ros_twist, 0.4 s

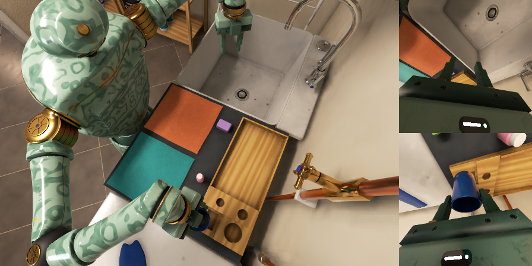R 598 -264 134, 39 -3 -92, 4 100 -1, 63. L 454 298 189, 10 -14 -98, 82 57 0, 45. Base. Camera 603 -226 745, -18 30 -94, 90 44 -3

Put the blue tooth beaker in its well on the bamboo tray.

right_twist: {linear: {x: 0.204, y: 0.006, z: -0.024}, angular: {x: -0.01, y: 0.06, z: 0.02}}
right_gripper: {position: 0.044}
left_twist: {linear: {x: 0.000, y: 0.000, z: 0.000}, angular: {x: 0.00, y: 0.00, z: 0.00}}
left_gripper: {position: 0.045}
cmd_vel: {linear: {x: 0.000, y: 0.000}, angular: {z: 0.000}}
